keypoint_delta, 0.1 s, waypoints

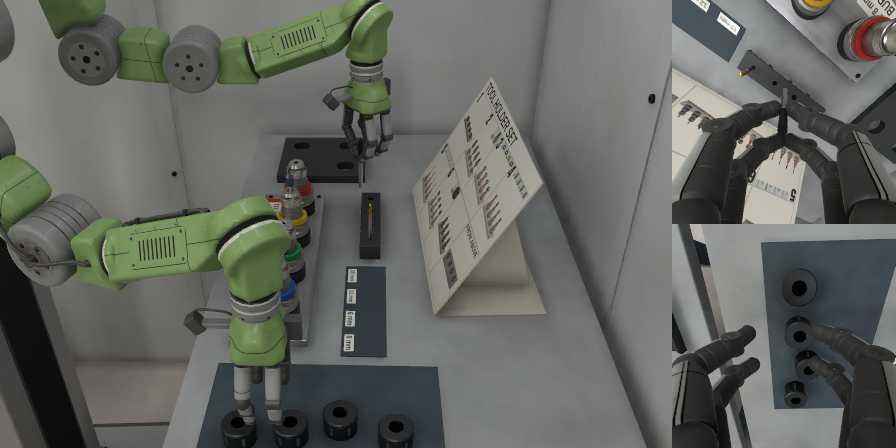R -109 695 646, 0 100 0, 5 0 100, 52, tips 18 -34 147, 18 34 147, -18 34 147, -18 -34 147. L 43 627 1189, 1 100 0, -54 1 84, 2, tips 18 8 146, 18 -10 146, -18 -4 146, -18 7 146. Base. Camera 812, -1 55 83, 100 3 0

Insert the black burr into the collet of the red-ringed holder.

R499500501501499494501499503t500500500i500500500m500500500r500499500 L462470520498500496494500504t500490495i500514494m500514493r500486494 B501499500
